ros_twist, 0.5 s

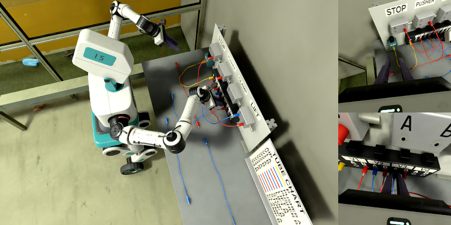R 640 -152 934, 66 1 -75, 2 -100 0, 14. L 461 201 1099, 67 -10 -74, -15 -99 0, 33. Base. Camera 226 -708 2109, 8 44 -90, 97 -24 -3

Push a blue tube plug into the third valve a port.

right_twist: {linear: {x: -0.014, y: -0.002, z: 0.000}, angular: {x: 0.00, y: 0.00, z: 0.00}}
right_gripper: {position: 0.000}
left_twist: {linear: {x: 0.000, y: 0.000, z: 0.000}, angular: {x: 0.00, y: 0.00, z: 0.00}}
left_gripper: {position: 0.033}
cmd_vel: {linear: {x: 0.000, y: 0.000}, angular: {z: 0.000}}
